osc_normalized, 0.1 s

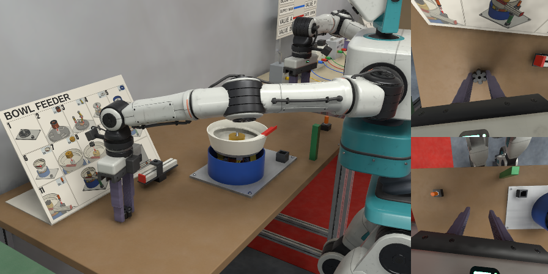R 320 -180 138, 0 0 -100, 34 94 0, 55. L 590 469 15, 0 0 -100, 6 -100 0, 37. Base. Camera -3 1279 640, 38 -84 -39, -91 -42 0

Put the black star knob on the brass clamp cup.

[0.000, 0.000, 0.000, 0.000, 0.000, 0.000, 0.15, 0.000, 0.000, 0.000, 0.000, 0.000, 0.000, 0.99, 0.000, 0.000, 0.000]
